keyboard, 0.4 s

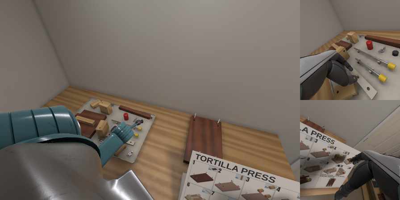R 375 426 22, 0 100 0, 76 0 65, 96, tips 15 -12 123, 21 106 124, 4 106 125. L -154 643 456, 15 97 21, 81 0 -58, 9, tips 15 -30 124, 15 -64 126, 6 -43 74. Base. Head 50 40. Camera 699, 0 65 76, 100 0 0

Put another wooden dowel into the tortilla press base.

L> d3 f20 w4
